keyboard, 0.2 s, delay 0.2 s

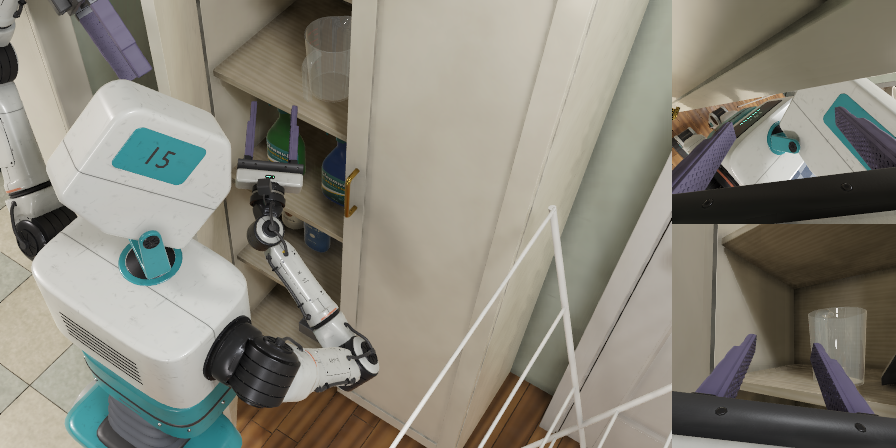R -106 1148 1218, 3 -37 93, 99 14 2, 70. L -296 834 969, 52 72 -45, 38 -67 -64, 128. Camera 2370, 1 78 63, 100 -2 0

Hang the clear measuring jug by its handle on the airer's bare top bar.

-
